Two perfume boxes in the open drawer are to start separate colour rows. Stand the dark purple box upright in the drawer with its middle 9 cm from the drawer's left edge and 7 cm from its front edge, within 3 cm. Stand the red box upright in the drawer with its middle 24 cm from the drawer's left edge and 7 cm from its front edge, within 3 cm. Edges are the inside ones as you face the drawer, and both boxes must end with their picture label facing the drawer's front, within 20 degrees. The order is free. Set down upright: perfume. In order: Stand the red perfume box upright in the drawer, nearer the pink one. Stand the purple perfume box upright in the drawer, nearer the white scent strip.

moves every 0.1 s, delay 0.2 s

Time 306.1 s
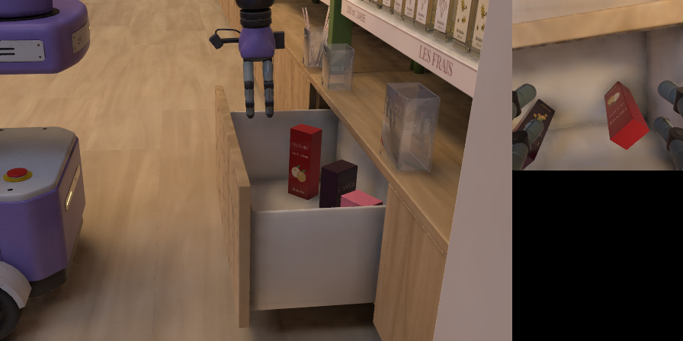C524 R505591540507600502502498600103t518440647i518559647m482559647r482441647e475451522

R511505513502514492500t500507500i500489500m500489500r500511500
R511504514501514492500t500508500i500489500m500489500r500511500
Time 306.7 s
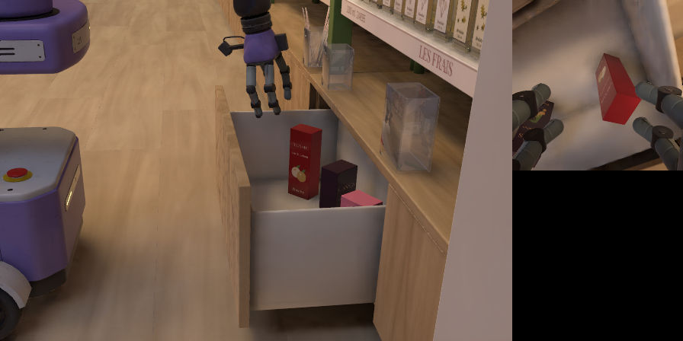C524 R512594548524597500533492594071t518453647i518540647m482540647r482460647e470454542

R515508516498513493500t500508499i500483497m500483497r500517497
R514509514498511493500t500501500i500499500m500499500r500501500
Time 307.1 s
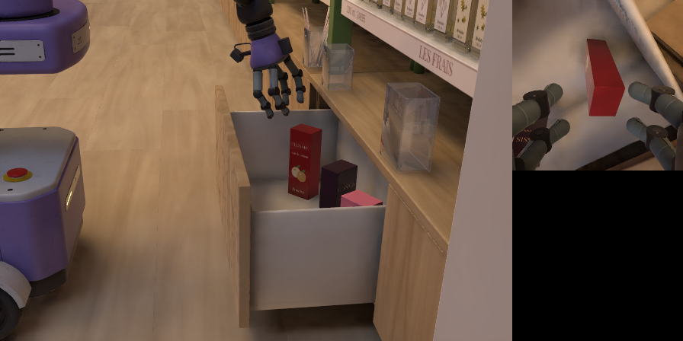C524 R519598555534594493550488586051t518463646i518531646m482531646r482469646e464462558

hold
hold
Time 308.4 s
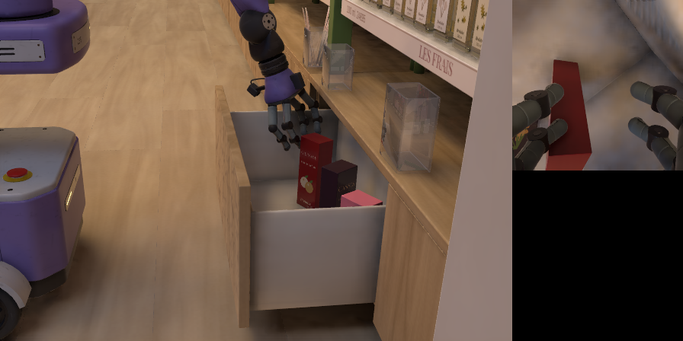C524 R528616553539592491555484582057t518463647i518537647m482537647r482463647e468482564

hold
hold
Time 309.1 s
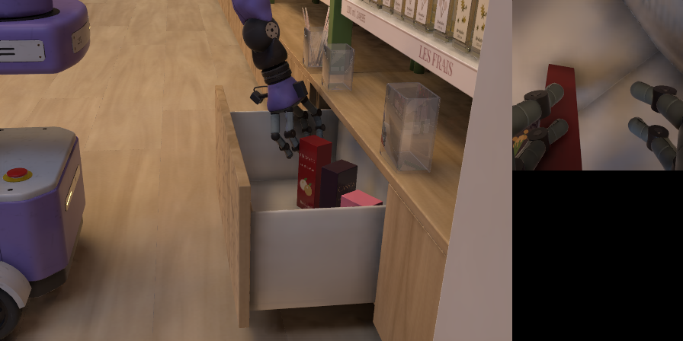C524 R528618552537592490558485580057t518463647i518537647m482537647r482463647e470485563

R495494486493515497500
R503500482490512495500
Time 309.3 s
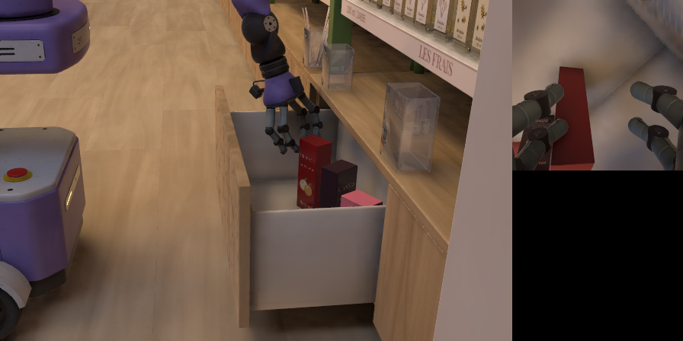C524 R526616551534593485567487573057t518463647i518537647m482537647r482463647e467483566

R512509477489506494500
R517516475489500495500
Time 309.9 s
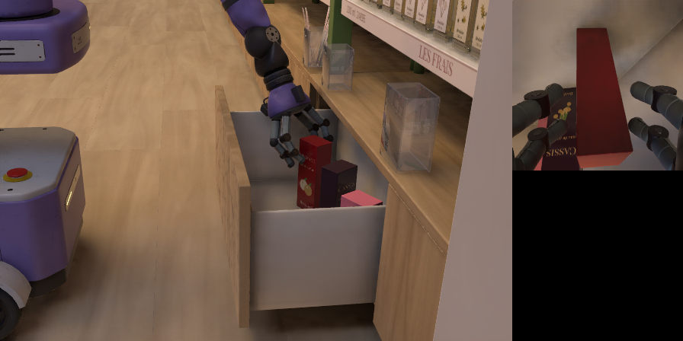C524 R531620537539584462577493563057t518463647i518537647m482537647r482463647e459500577

hold
R500500500
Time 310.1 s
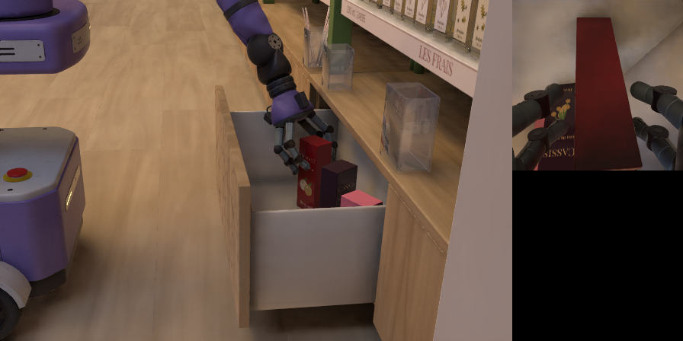C524 R532621535540582459577494564057t518463647i518537647m482537647r482463647e459504577

Rt500503500i500497500m500497500r500503500
Rt500508500i500491500m500491500r500509500
Rt500512500i500488500m500488500r500512500
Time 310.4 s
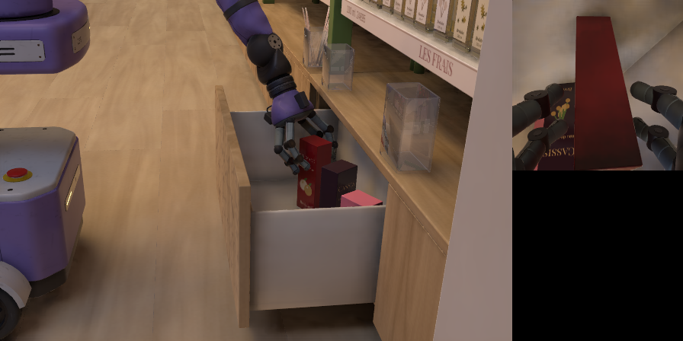C524 R532621535540582459577494564057t518463647i518537647m482537647r482463647e459504577

R500500500t500512500i500488500m500488500r500512500
Rt500505499i500492498m500492498r500508498
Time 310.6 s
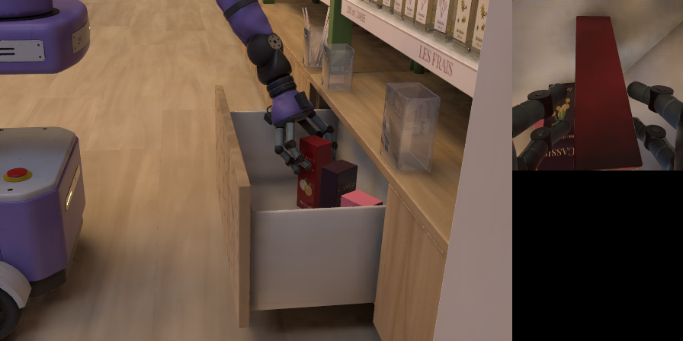C524 R532621535540582459577494564048t518468647i518532647m482532647r482468647e459504577

Rt500509497i500484495m500485495r500516495
Rt500516494i500473490m500475490r500525490
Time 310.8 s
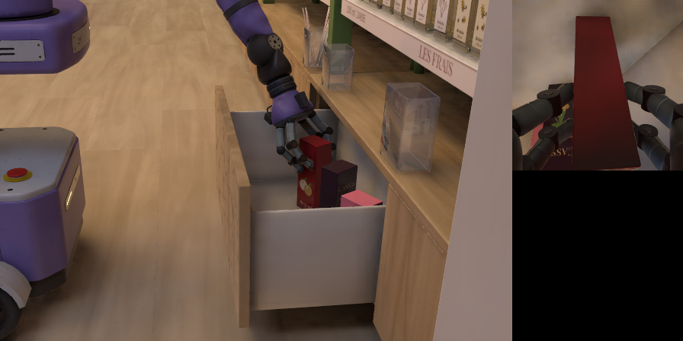C524 R532621535540582459577494564037t518475647i518528647m482527647r482473647e459504577

Rt500517494i500473490m500474490r500527490
R500499500t500517494i500474490r500526490
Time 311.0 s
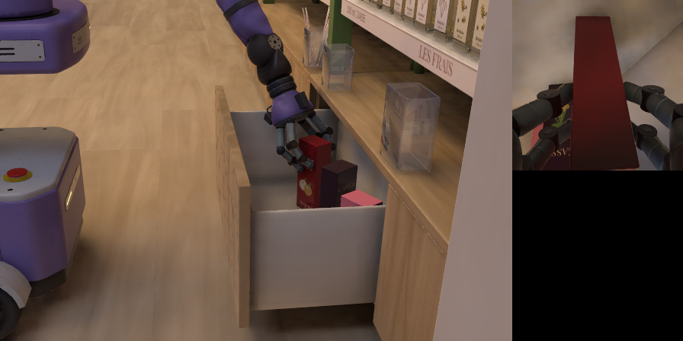C524 R532621535540582459577494564035t518475646i518526646m482525646r482474646e459504577

R500495500m500476491
R500492500499499499500
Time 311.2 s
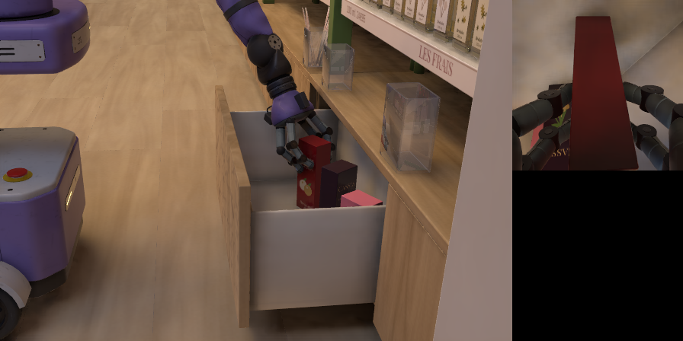C524 R532621535540582459577494564034t518475646i518525646m482525646r482474646e459504577

R501489500
R500489500
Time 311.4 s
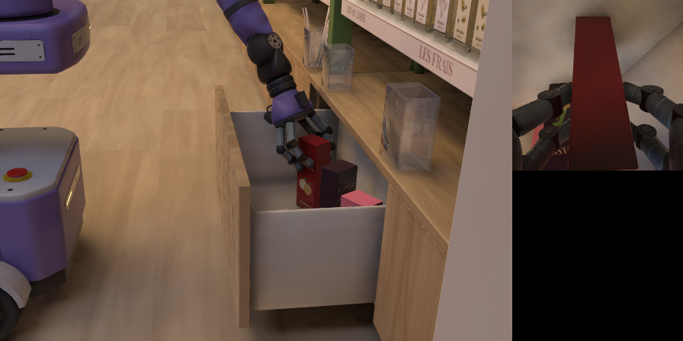C524 R532620535540582459577494564034t518475646i518525646m482525646r482474646e459504577

R500492501
hold
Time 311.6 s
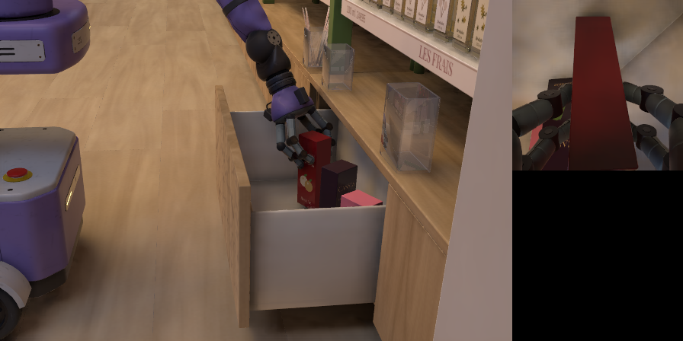C524 R532618535541581459576494565034t518475646i518525646m482525646r482474646e458503578

R500498500
hold
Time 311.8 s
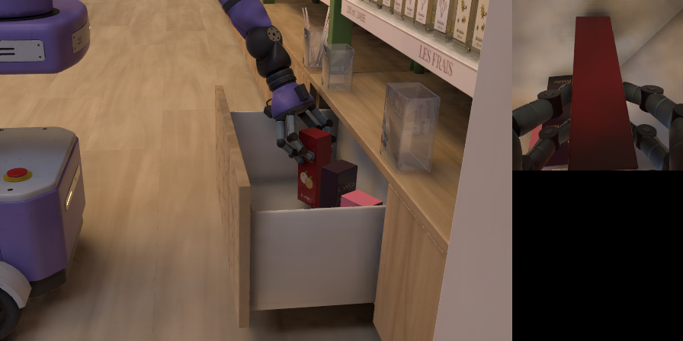C524 R532617535541581459576494565034t518475646i518525646m482525646r482474646e458501578

hold
hold
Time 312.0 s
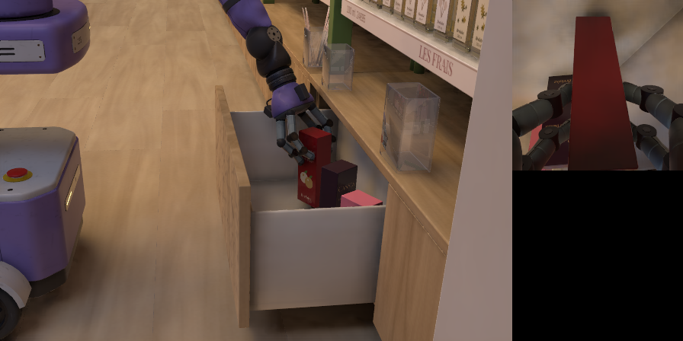C524 R532617535541581459576494565034t518475646i518525646m482525646r482474646e458501578

R493499493500505500500
R487499485500510500500
R480499478500515500500
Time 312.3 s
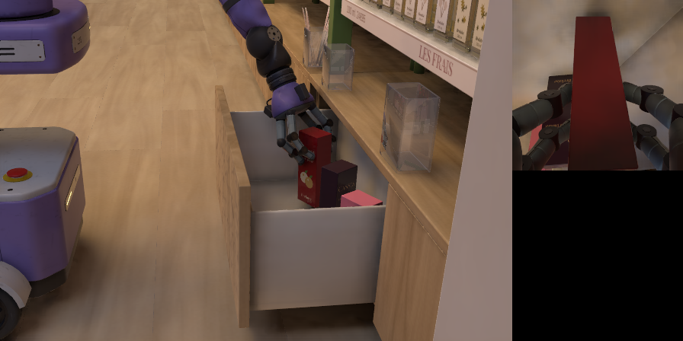C524 R532617535541581459577494564034t518475646i518525646m482525646r482474646e458501578

R475499472500519501500
R473499469500521501500
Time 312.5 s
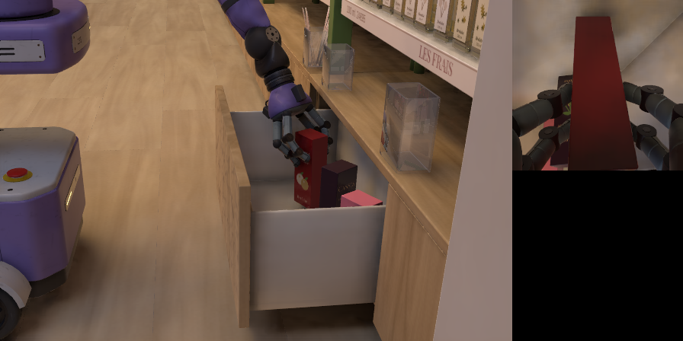C524 R529617532538581456581494559034t518475646i518525646m482525646r482474646e457501578

R473499469500521500500
R477503474500518500500
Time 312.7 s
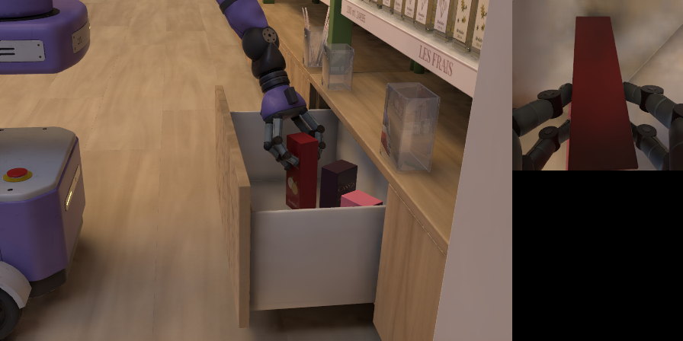C524 R524617525531582451588495547034t518475646i518525646m482525646r482474646e458500577

R483507481500513500500
R491510490500507500500
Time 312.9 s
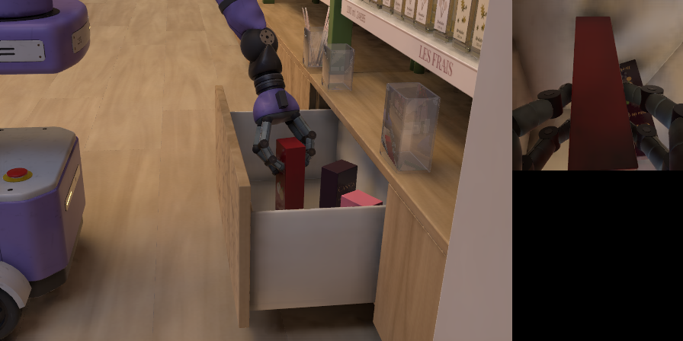C524 R516617517521582446596494529034t518475646i518525646m482524646r482474646e460500575

R497510497
R499507499
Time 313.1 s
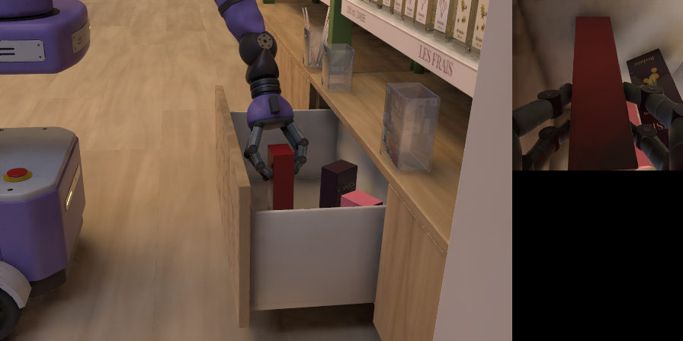C524 R514619514517582445597494522034t518475646i518525646m482525646r482474646e461501575

hold
hold
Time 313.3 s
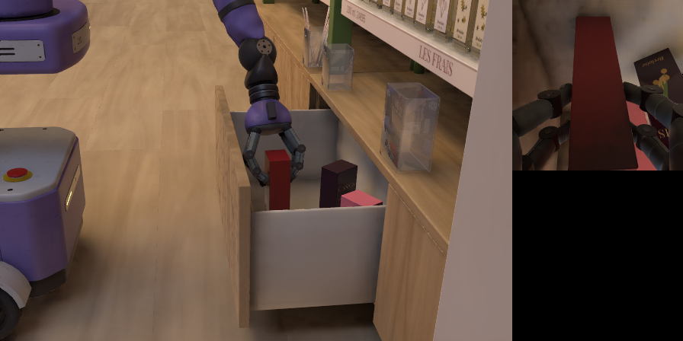C524 R513621513516582445598494520034t518475646i518525646m482525646r482474646e461503574

Rt500509497i500487496m500487496r500514496
Rt500499500i500499500m500499500r500501500
Ri500501500m500501500r500499500
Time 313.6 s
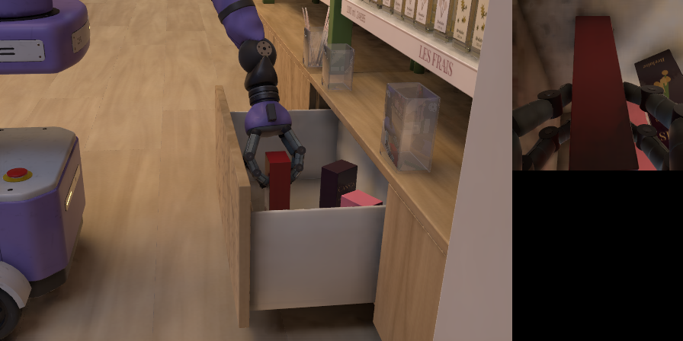C524 R513622513516582445598494520036t518475646i518526646m482526646r482474646e461503574

Rt500498500i500501500m500501500r500498500
Rt500498500i500501500m500501500r500498500
R500501500t500497500i500502500m500502500r500497500
Rt500492500i500509500m500509500r500492500
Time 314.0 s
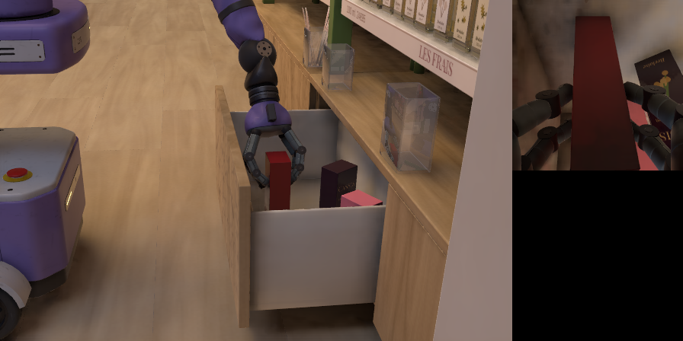C524 R513622513516582445598494520038t518473646i518528646m482527646r482473646e461504574

Rt500492500i500511500m500510500r500492500
Ri500507500m500508500
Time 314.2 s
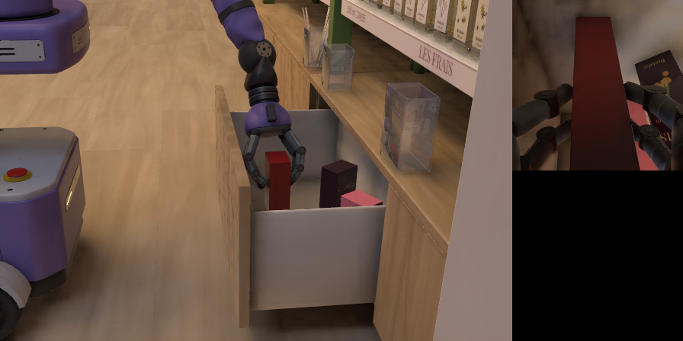C524 R513622513516582445598494520041t518472646i518529646m482528646r482471646e461504574

Rm500503500
hold
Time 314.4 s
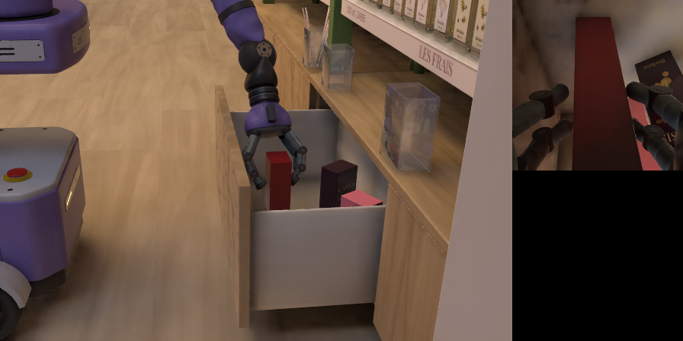C524 R513622513516582445598494520052t518466646i518535646m482534646r482466646e461504574

hold
R500493500t500499500
R500483500
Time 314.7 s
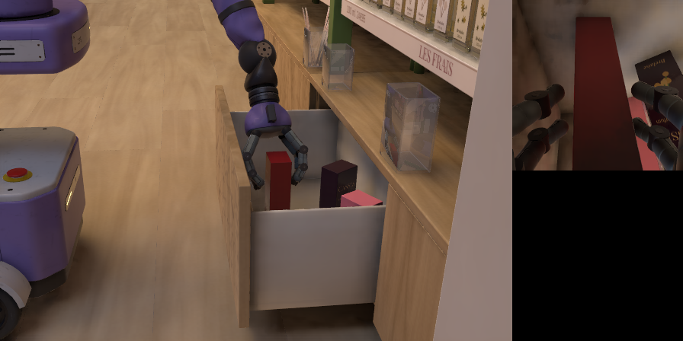C524 R513622513516582445598494520057t518464646i518537646m482537646r482464646e461504574

R500470500
R500458500
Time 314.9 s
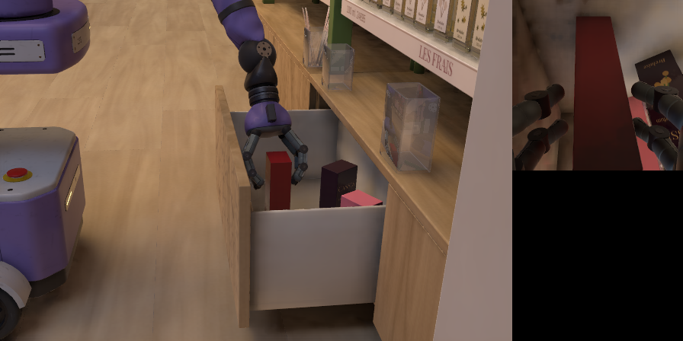C524 R513621513516582444598494520057t518464646i518537646m482537646r482464646e461503575

R501457499502502501500
R502466497504504501500
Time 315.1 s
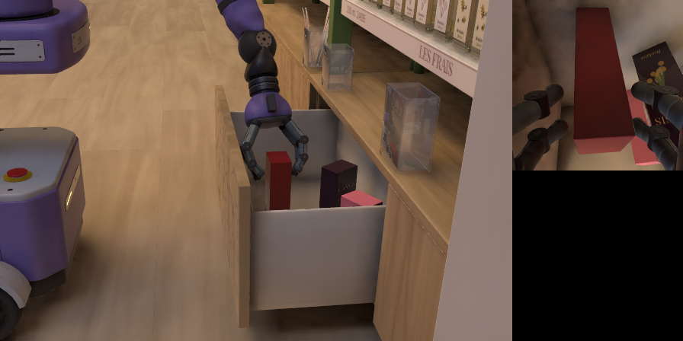C524 R513615513516582445598494520058t518463646i518537646m482537646r482464646e461497575

R505477493510507501500
R509487489517511501500
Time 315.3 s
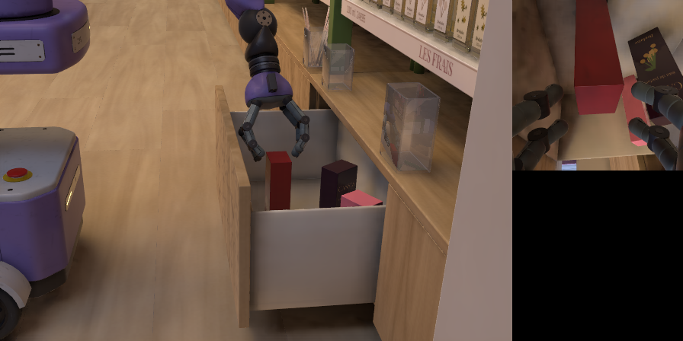C524 R513603512515583446598494518058t518463646i518537646m482537646r482464646e461484572

R512493485523515501500
R513497484526517500500
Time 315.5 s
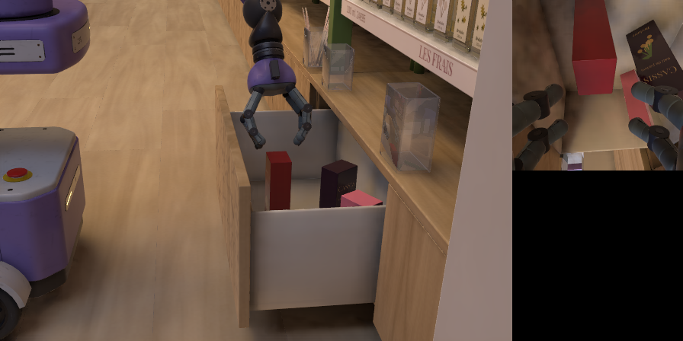C524 R514600512512586451599494514058t518463646i518537646m482537646r482464646e464479568

R513499482527518498500
R513500483526518496500
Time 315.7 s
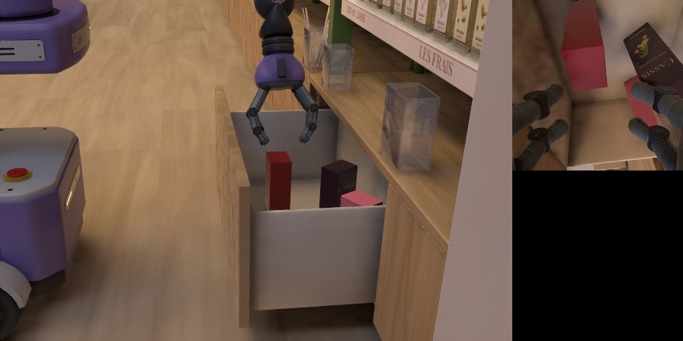C524 R516599509507593464600494502058t518463646i518537646m482537646r482464646e473470552

R513500483526517494500e510489401
R512501484525516492500e501498400
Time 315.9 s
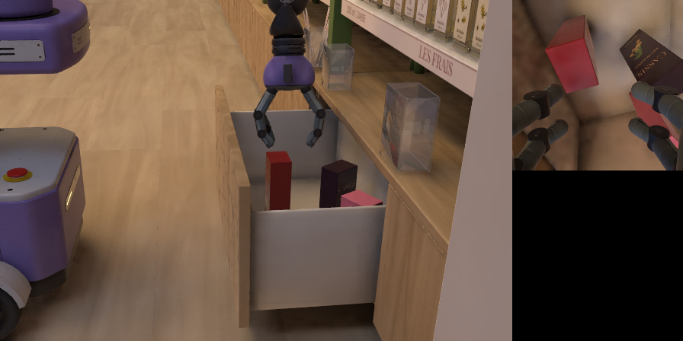C524 R519599506504598483599494487058t518463646i518537646m482537646r482464646e480464531

R510502484524516491500e492506396
R509503485523516490500e482516394
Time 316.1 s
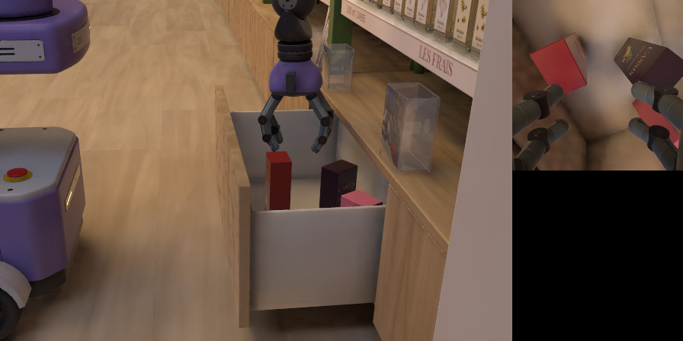C524 R522599503507600501596493473058t518463646i518537646m482537646r482464646e482461511

R510503485522516489500e472528394
R510503486521516488500
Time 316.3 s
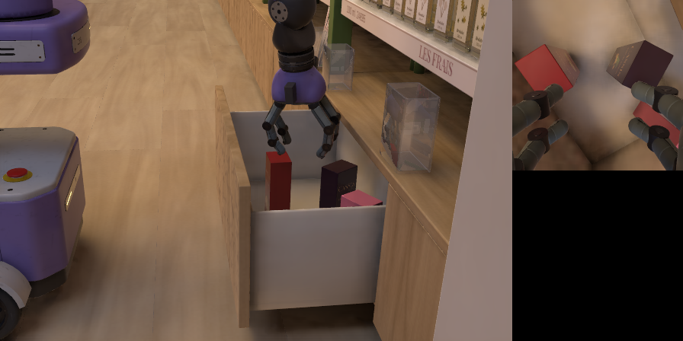C524 R524599500514598517592493460058t518463646i518537646m482537646r482464646e481462489

R509502486520516486500
R508502488517514487500
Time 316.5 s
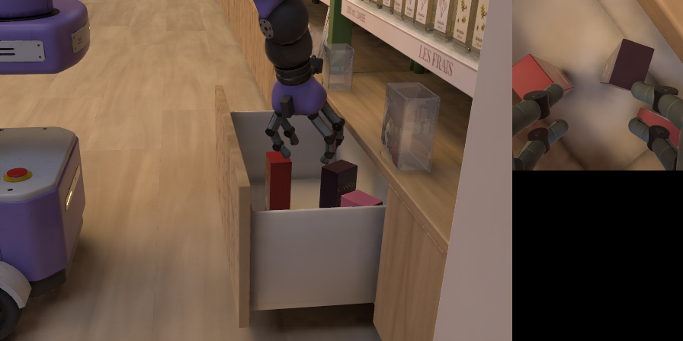C524 R526600497524592530585494448058t518463646i518537646m482537646r482464646e476467467

R507501491514511489500
R504501495508506493500
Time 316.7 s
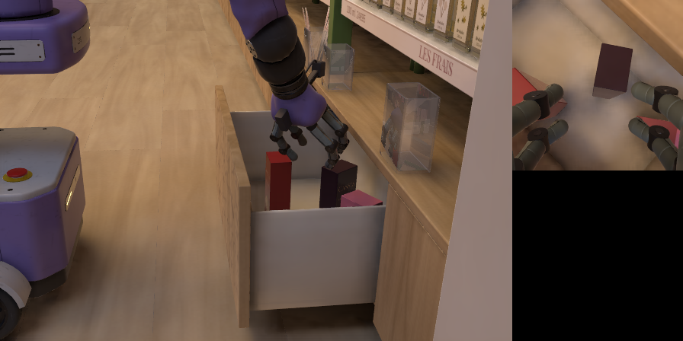C524 R529600494537584539578494438058t518463646i518537646m482537646r482464646e466478447

R501500498503503497500
R500500501501501499500
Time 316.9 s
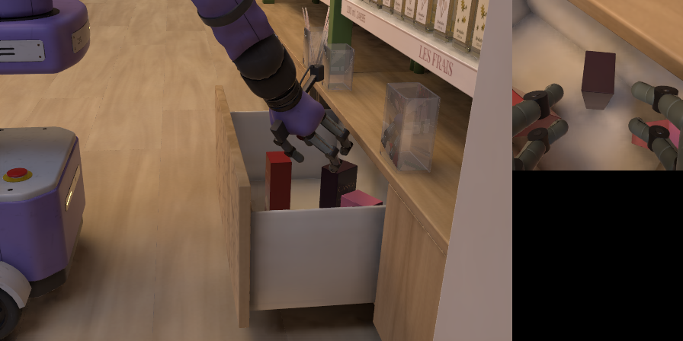C524 R531600492547577543572495431058t518463646i518537646m482537646r482464646e456489434

hold
hold
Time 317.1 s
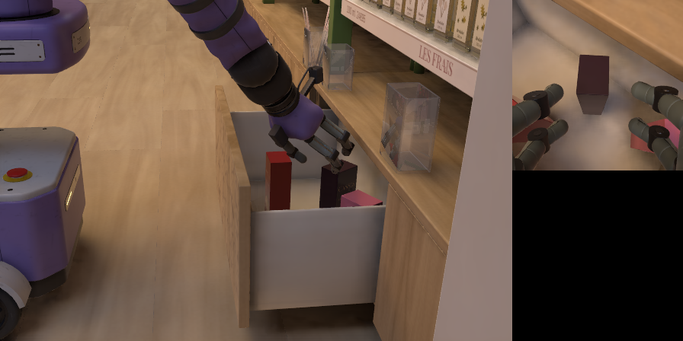C524 R531600491550575544570495429058t518463646i518537646m482537646r482464646e453492431

R500500500
R501502501
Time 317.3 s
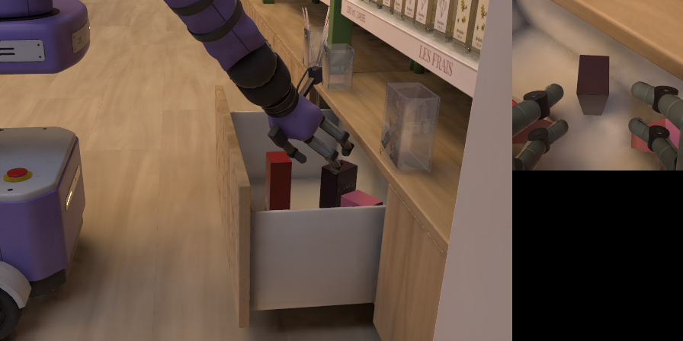C524 R531600492550574544570495429058t518463646i518537646m482537646r482464646e453493431

R503509504500501500500
R506517508500502500500
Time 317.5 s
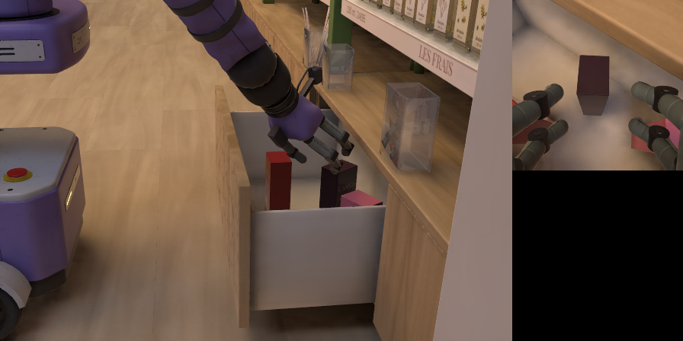C524 R531600492550574544570495429058t518463646i518537646m482537646r482464646e453493431

R510522511500502500500
R512523513
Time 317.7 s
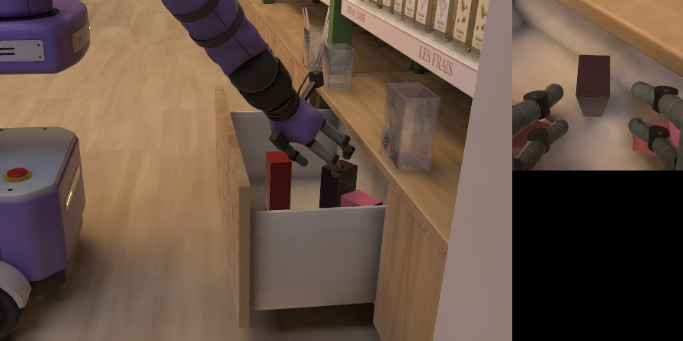C524 R533604493551574544569495428058t518463646i518537646m482537646r482464646e454498432

R513523514
R513521513
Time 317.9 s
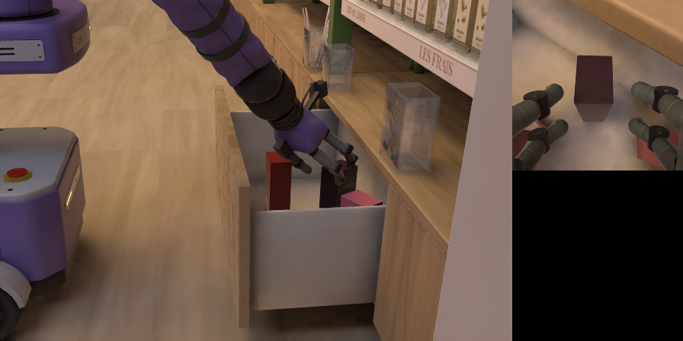C524 R535608495551574543569495427058t518463646i518537646m482537646r482464646e456500433

R511517511
R508512508
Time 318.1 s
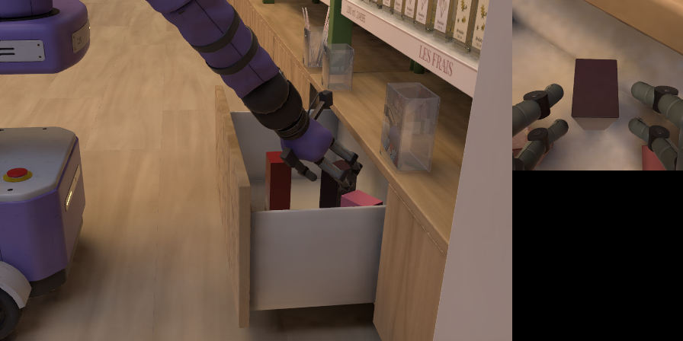C524 R538613499551574543569495427058t518463646i518537646m482537646r482464646e459506435

hold
R501501501
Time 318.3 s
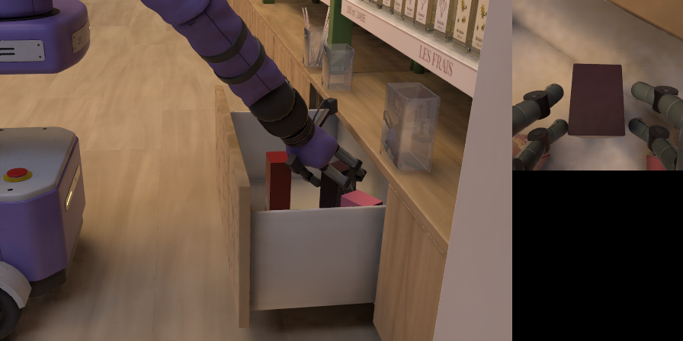C524 R540616501551574543569495427058t518463646i518537646m482537646r482464646e461510438

hold
hold
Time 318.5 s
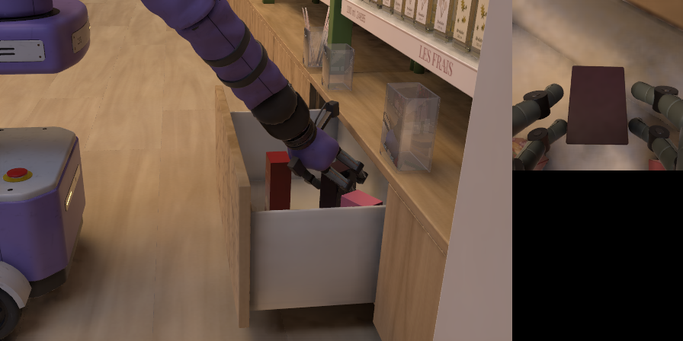C524 R540617501551574543569495427058t518463646i518537646m482537646r482464646e462511439

Rt500503500i500496500m500496500r500504500
Rt500509500i500491500m500491500r500509500
Rt500511500i500488500m500488500r500512500
Rt500511500i500488500m500488500r500511500
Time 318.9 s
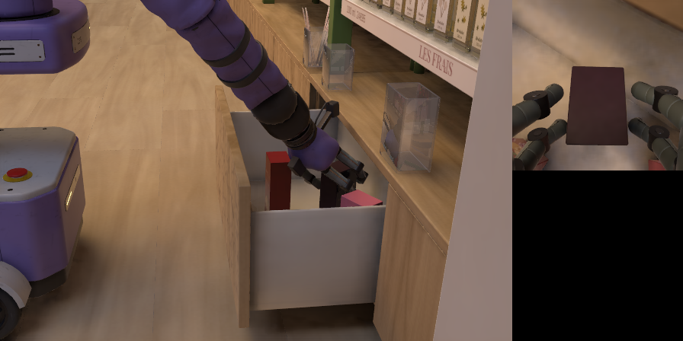C524 R540617501551574543569495427057t518464646i518537646m482536646r482464646e462511439

Rt500502500i500495499m500495499r500505499
Rt500506498i500488496m500489496r500513496
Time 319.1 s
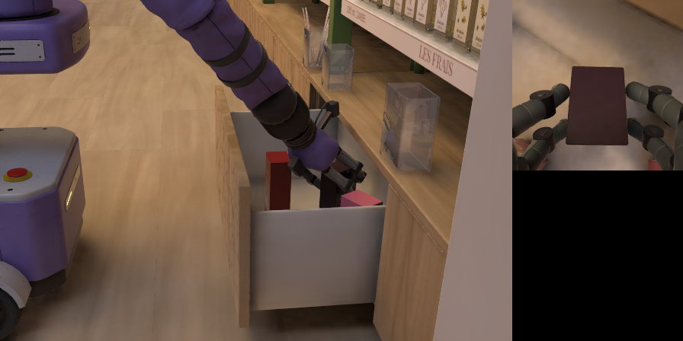C524 R540617501551574543569495427044t518471646i518530646m482530646r482471646e462511439

Rt500513495i500478492m500479492r500523491
Rt500517494i500475491m500476491r500527490
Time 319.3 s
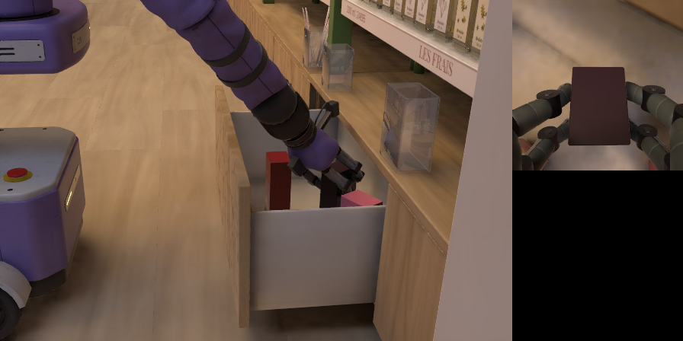C524 R540617501551574543569495427037t518474646i518527646m482525646r482473646e462511439

R499498500
R499494500500501499500t500515495
R500489500
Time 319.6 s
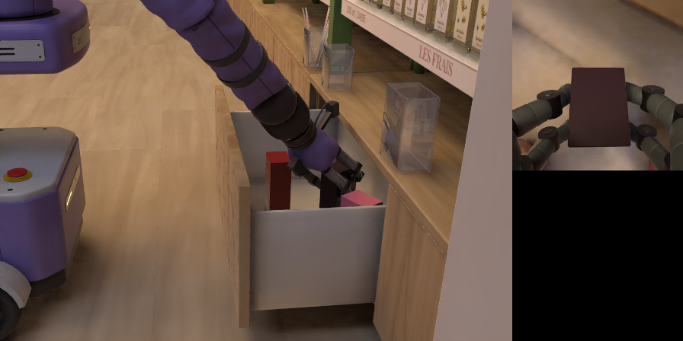C524 R540617501551574543569495427034t518475645i518526646m482524645r482474646e462511439

R500488500
R500489499
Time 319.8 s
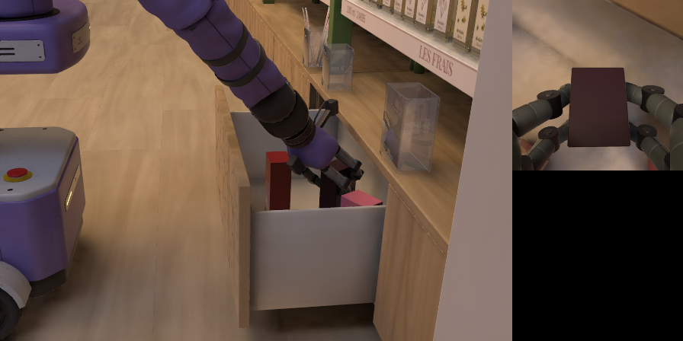C524 R540615502552574543568495427034t518475645i518526646m482524645r482474646e461511438

R499493500
hold
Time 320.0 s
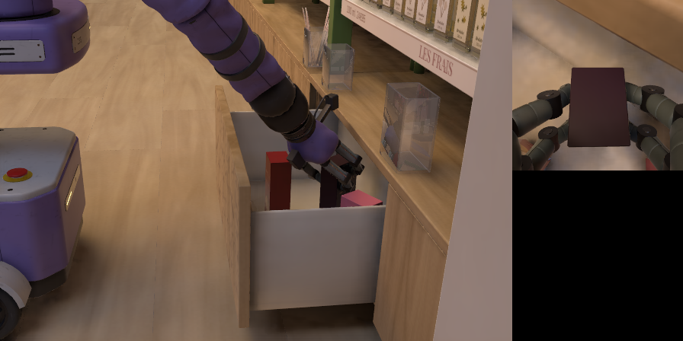C524 R540614501552574543568495427034t518475645i518526646m482524645r482474646e461509438

hold
R501499505498507501500
